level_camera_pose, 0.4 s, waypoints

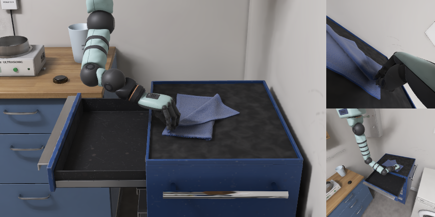R 24 717 1348, 40 91 -10, 89 -41 -22, 0, tips 13 38 124, 21 52 126, 5 51 125, -11 47 121, -28 49 109. Base. Camera 1710, 0 44 90, 100 1 0
R506679587540591490589459478000t500500500i500500500m500500500r500500500l500500500 B500500500

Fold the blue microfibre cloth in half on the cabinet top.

R506679587540591490589459478031t502482500i502521500m500518500r498528502l495523500
